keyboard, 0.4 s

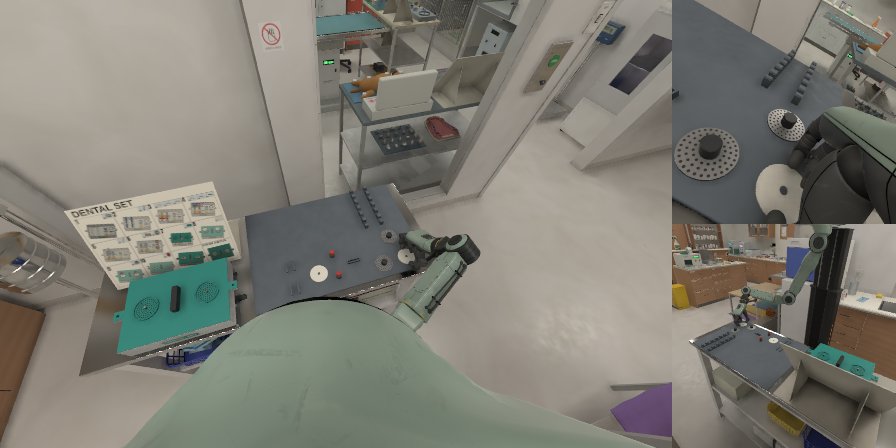R 265 831 433, -15 99 -6, -29 2 96, 33, tips 21 20 132, 21 92 133, 8 52 86, -14 48 75. Base. Camera 1699, 0 82 57, 100 0 0

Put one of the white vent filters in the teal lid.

> r8 x15 middle 0 1 -3 ring 0 1 -2
